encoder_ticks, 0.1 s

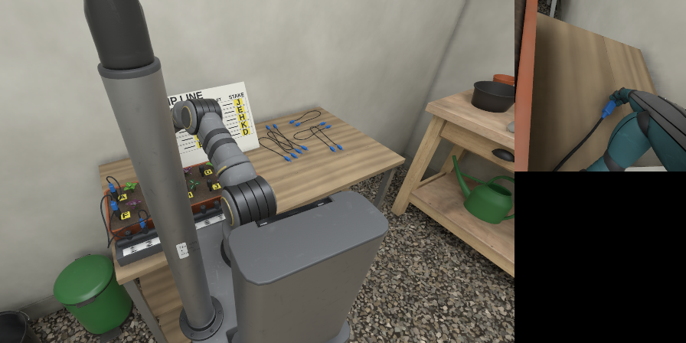R joints -5 60 16 69 -3 34 -32, 579 176 848, -19 -18 -97, 68 68 -26, 81, tips 13 -31 89, 18 110 90, 3 111 91. Torso joints 591. Base. Camera -334 156 1544, 71 -32 -63, -40 -91 0
1996,2731,2234,2829,2017,2438,1681,81,13,-31,89,18,110,90,3,111,91,591,0,0,2048

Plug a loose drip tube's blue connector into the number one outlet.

1990,2722,2230,2820,2018,2454,1692,81,13,-27,93,18,105,94,3,106,95,591,0,0,2048
